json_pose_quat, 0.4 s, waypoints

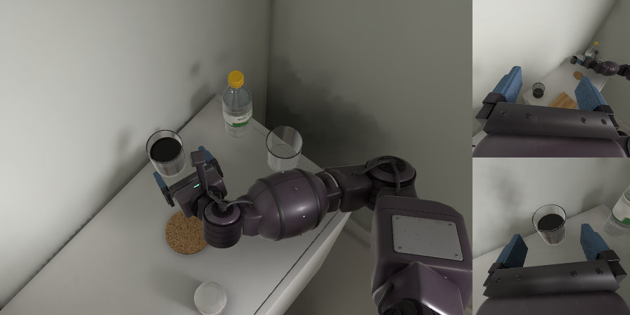R 694 -270 116, 89 -28 -36, -30 -95 0, 94. L 606 317 466, 64 -71 -28, -75 -67 0, 94. Camera 325 -50 1067, 29 -30 -91, -76 -65 -3
{"right": {"position": [0.694, -0.270, 0.116], "rotation": [0.085, 0.815, -0.124, 0.560], "gripper": 0.094}, "left": {"position": [0.606, 0.317, 0.466], "rotation": [0.243, 0.730, -0.329, 0.547], "gripper": 0.094}}

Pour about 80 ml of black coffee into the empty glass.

{"right": {"position": [0.697, -0.268, 0.111], "rotation": [0.086, 0.814, -0.118, 0.562]}}
